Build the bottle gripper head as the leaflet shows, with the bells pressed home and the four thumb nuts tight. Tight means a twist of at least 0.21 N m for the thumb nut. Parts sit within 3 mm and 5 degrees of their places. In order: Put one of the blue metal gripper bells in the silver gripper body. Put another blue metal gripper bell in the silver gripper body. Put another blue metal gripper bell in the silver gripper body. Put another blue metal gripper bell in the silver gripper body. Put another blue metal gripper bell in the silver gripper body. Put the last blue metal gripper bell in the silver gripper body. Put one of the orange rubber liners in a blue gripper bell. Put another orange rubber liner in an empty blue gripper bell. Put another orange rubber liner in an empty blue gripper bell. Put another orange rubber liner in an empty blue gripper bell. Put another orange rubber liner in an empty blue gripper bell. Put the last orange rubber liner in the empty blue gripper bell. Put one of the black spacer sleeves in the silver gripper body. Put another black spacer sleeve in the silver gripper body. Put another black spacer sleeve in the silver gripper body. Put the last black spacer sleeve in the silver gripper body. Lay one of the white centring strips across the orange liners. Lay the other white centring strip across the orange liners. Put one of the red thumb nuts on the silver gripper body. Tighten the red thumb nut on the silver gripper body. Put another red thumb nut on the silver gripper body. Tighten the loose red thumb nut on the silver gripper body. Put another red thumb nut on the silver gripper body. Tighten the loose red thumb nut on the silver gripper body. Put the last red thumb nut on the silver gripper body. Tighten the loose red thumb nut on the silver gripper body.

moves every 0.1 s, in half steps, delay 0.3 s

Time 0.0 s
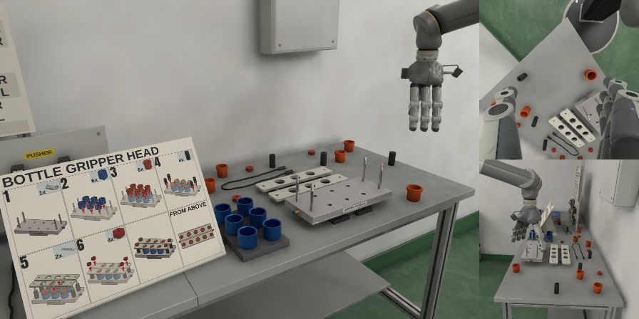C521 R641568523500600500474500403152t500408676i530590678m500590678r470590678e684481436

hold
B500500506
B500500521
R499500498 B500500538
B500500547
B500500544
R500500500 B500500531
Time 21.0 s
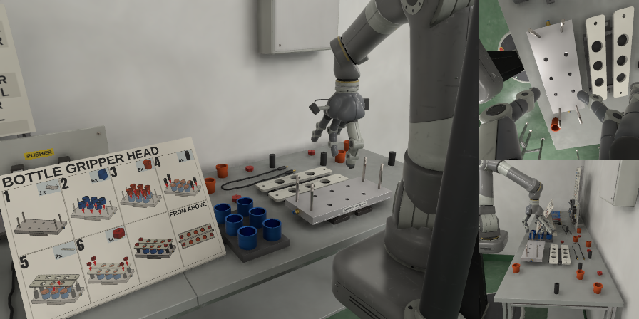C521 R569581481500600500484500599069t500452676i530625657m500545678r470625657e573484387

R500500500
hold
Re507498501
R497498498500504500500
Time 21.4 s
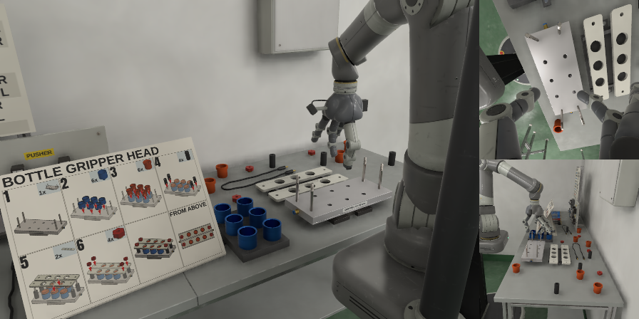C521 R568582481500600500486500599069t500452676i530625657m500545678r470625657e573484387

R492498494500508500500e508500496
R486500489500516500500
R482502484500522500500e508500486
R475504480500528500500e511500486
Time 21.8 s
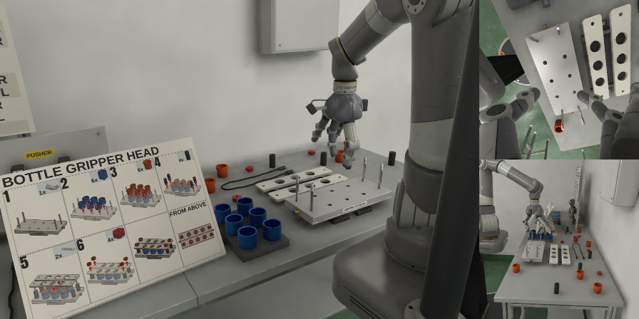C521 R567581480500600500489500599069t500452676i530625657m500545678r470625657e574483386

R469504478500532500500
R466502479500536500500e508502486
R464502477500536500500e521500489
R469502478499534502500e523500493
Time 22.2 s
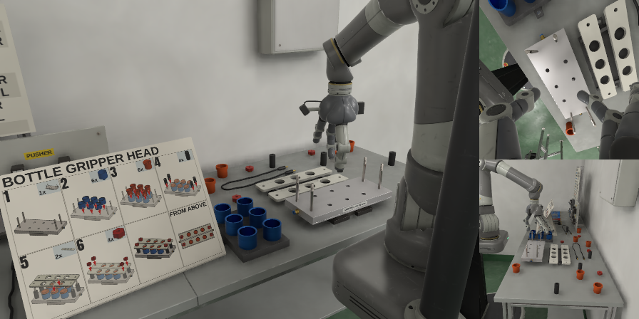C521 R562582476500600500510500600069t500452676i530625657m500545678r470625657e575484383

R469502478499534502500e521500493
R466502479500534500500e521498493
R467502477500534500500e519498495
R466504476499534502500e518500496
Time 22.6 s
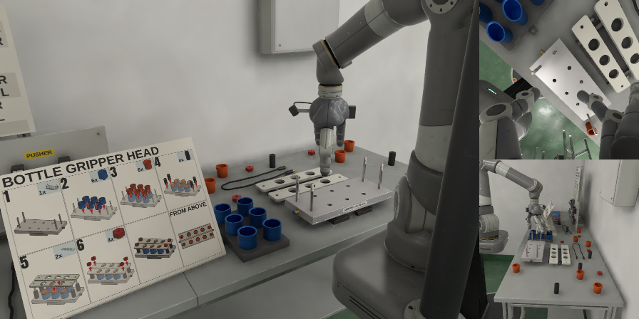C521 R555582471500600500536500593069t500452676i530625657m500545678r470625657e579484380

R467504477499534502500e515500497
R469502478500534500500e514500498
R469500478500534500500
R467502477499534502500e510500497
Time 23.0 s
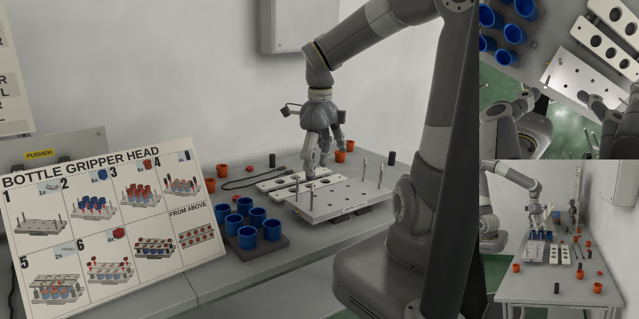C521 R547583466500600500560500580069t500452676i530625657m500545678r470625657e583484379

R467502477499536502500
R467502477500534500500e508500499
R467502477500534500500
R468502475500534500500e507498501
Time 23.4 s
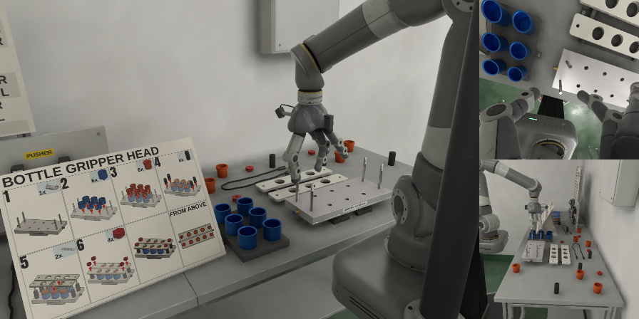C521 R540584461500600500579500561069t500452676i530625657m500545678r470625657e585484379

R470500477499534502500
R468502475499534502500
R467504477500534500500e503500502
R464502477502534501500e510498510
